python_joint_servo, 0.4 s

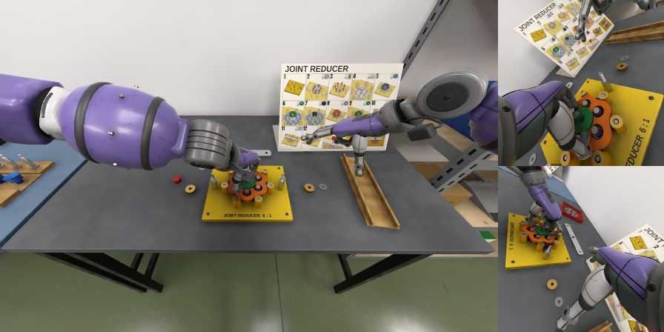R joints 124 70 -92 110 96 -55 -6, 508 -230 121, 0 0 -100, 71 70 0, 96, tips 25 -17 121, 27 143 98, 4 133 117, -10 35 63. L joints 132 32 -114 119 53 -52 73, 488 5 49, 0 -1 -100, -86 50 0, 34, tips 15 -14 110, 15 -81 111, 6 -45 67, -10 -42 59. Torso joints 387. Base. Head 0 45. Camera 181 0 419, 71 0 -71, 0 -100 0
right.servo_j([2.167, 1.230, -1.610, 1.925, 1.677, -0.953, -0.107])
right.gripper.move(0.096)
right.move_thumb(0.025, -0.017, 0.121)
right.move_index(0.027, 0.143, 0.098)
right.move_middle(0.004, 0.133, 0.117)
right.move_ring(-0.010, 0.035, 0.063)
left.servo_j([2.296, 0.564, -1.998, 2.068, 0.918, -0.904, 1.276])
left.gripper.move(0.034)
left.move_thumb(0.015, -0.014, 0.110)
left.move_index(0.015, -0.081, 0.111)
left.move_middle(0.006, -0.045, 0.067)
left.move_ring(-0.010, -0.042, 0.059)
torso.move(0.387)
base.move(0.000, 0.000, 0.000)
head.move(-0.001, 0.785)

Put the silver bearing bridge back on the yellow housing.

right.servo_j([2.167, 1.231, -1.609, 1.926, 1.677, -0.953, -0.107])
right.move_thumb(0.024, -0.017, 0.121)
right.move_index(0.027, 0.144, 0.096)
right.move_ring(-0.010, 0.035, 0.064)
left.servo_j([2.352, 0.576, -1.967, 2.082, 1.007, -0.924, 1.234])
left.gripper.move(0.035)
left.move_thumb(0.015, -0.013, 0.111)
left.move_index(0.015, -0.082, 0.112)
left.move_middle(0.006, -0.044, 0.074)
left.move_ring(-0.010, -0.041, 0.066)
head.move(0.001, 0.784)
